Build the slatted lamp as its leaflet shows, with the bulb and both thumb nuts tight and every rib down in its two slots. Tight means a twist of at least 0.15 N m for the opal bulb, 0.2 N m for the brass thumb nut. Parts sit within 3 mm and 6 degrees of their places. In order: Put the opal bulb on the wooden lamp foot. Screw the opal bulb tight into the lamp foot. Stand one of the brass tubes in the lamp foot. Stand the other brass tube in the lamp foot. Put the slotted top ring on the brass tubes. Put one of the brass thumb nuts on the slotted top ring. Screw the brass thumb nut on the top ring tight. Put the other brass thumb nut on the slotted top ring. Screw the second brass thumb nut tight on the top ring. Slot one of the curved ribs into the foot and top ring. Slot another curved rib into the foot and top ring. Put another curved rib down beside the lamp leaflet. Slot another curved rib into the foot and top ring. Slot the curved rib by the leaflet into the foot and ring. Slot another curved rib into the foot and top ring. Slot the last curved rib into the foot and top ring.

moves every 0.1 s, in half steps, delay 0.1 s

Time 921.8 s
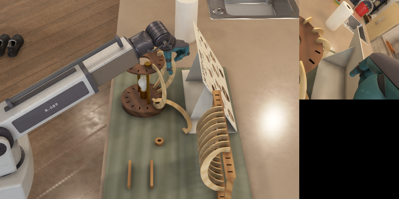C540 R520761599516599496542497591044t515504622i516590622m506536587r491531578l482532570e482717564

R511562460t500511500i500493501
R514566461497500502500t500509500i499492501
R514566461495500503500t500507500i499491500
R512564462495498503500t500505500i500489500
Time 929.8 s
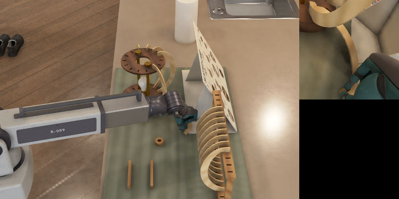C540 R528820580510599489540506592000t515534621i516563622m506534580r492530572l483531564e492766551

Rm500501506r499501503
Rm500501503r499501503l500502505
Rm500501503r500501502l501501502
Rm500501502r500500502l501501502
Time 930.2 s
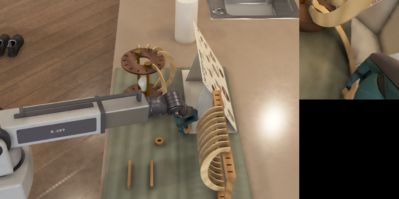C540 R528820580510599490540506592010t515527622i515569623m506535585r491532576l481532569e492766551

hold
hold
R502502496502500499500
R502504496
R502506496502500499500
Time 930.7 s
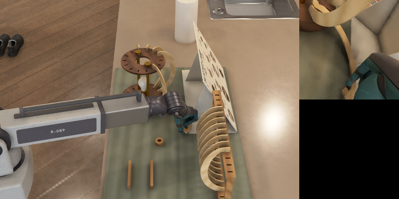C540 R528820580510599490540505592011t515526622i515569623m506536587r491532578l482532571e492767550

R502506496503500500500
hold
R502500499502500499500
hold
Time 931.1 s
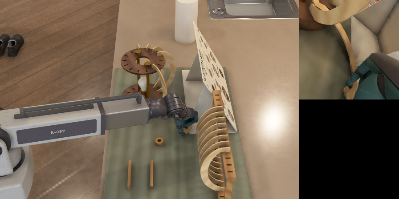C540 R528821580511599491540504592011t515526622i515569623m506536587r491532578l482532571e492767549

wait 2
Rt500503500i500499500
Rt500504500i500498500
hold
Ri500498500
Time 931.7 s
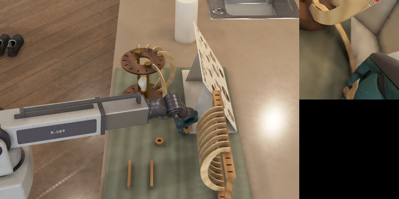C540 R528821580511599492540503592008t515529622i515568623m506536587r491532578l482532571e492767549

Ri500497500
Rt500503499m500500499r500499499l501500499
Rt500500501i500501500m500501500r500499500l501500500
Rt500501500i500499500
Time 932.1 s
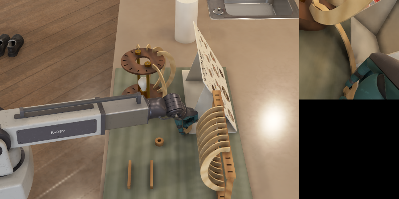C540 R528821580511599492540503592005t515531622i515565623m506537587r491531578l482532570e492767549

Rt500500501
Ri500499500
Rm500499500
Rr500500499
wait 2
Rt500503500i500497500
Rt501506498i501496499m500500499r500500499
Rt501510497i501491499m500499496r500499496l501500497
Rt501507498i501494499m500498496l502499496
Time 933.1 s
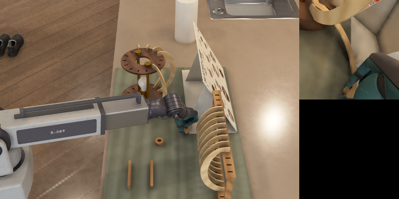C540 R528821580511599492540503592001t515533622i516563622m506536586r491531577l482532570e492767549

Rt500505498m500498496r500499496
Rt500505498m500498496r500499496l501499496
Rt500506498m500498496r500499496l501500497
Rm500499496r500499496l501500497
Ri501494499m500499496r500499496l501500497
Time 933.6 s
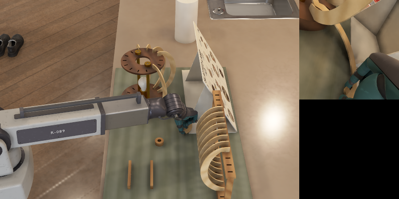C540 R528821580511599492540503592000t515533622i516562622m506533578r492529571l483530562e492767549

Rm500499496r500499496
Rt500507498r500499496l501500498
Rm500500497l501501498
Rt500509497i501492498m500500497r500500497
Rt500510497i501491498r500500497l500500498
Rt500512496i501489497m500500497r500500497l500500498
R502496499m500500497r500500497
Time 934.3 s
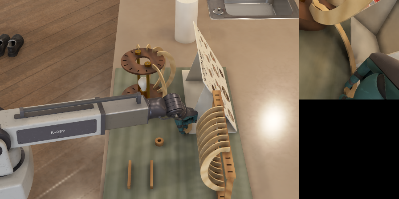C540 R528821580511599492540503592000t515534622i516562622m507532573r492528566l483531558e492767549

R500492500i502488497
R501490502m500500498r500501498
R502488499
R500488497
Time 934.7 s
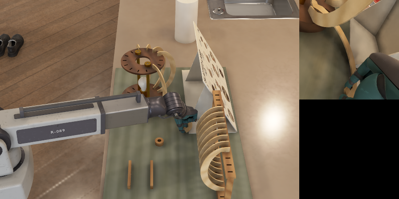C540 R528819580511599492540503592000t515534622i516562622m507532570r492529564l483531557e492766549

hold
hold
R502498499
hold
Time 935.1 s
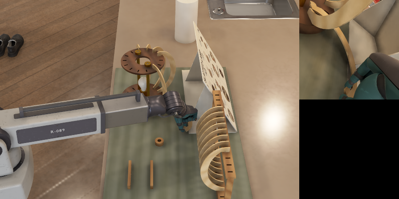C540 R528818580511599492540503592000t515534622i516562622m507532570r492529564l483531557e491765549

hold
hold
R502494496
R503486493
R503480490
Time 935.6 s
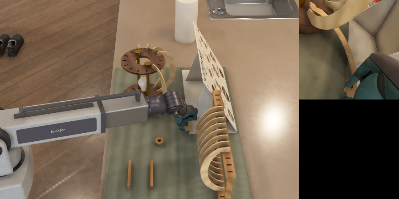C540 R528817579511599492540503592000t515534622i516562622m507532570r492529564l483531557e491764549

R502478489500504500500
R502480486500506500500
R503482483500506500500
R501484484500506500500
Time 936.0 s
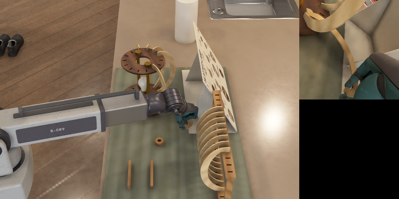C540 R529812576511599491543503590000t515534621i516562622m507532570r492529564l483531557e491760547

R499488488
R500494493501502502500
hold
hold
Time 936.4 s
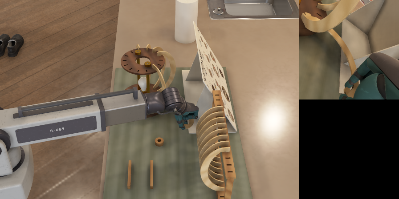C540 R528811575510599491545503589000t515534621i516562622m507532570r492529564l483531557e490759546

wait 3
R500498497500502500500
R501498494500504500500
R501498492500506500500
R502500489500510500500
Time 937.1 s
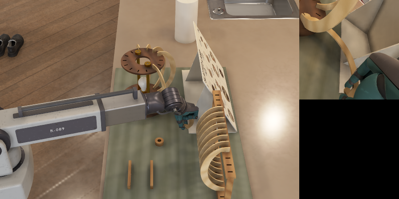C540 R528810575510599491547503588000t515534621i516562622m507532570r492529564l483531557e490759545

R501500484500516500500
R500500483500518500500
R497500478500520500500
R496502471500524500500
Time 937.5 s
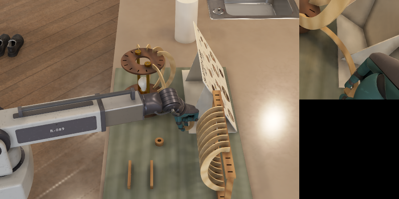C540 R528810572509599490556503583000t515534621i516562622m507532570r492529564l483531557e487759544

R493500466500524500500
R490500465500524500500
R489500464497524500500
R488500462497524500500
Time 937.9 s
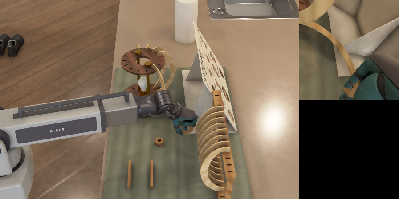C540 R526811565507599489570503571000t515535621i516561622m507532570r492529564l483531557e481759541

R485498464500522500500t501510497i501491497r499500498
R480498465500522500500t501508498i501494498
R503500500500500500500t500494503i500502501m500504517r499502514l499501514
Rt500497503i500501501
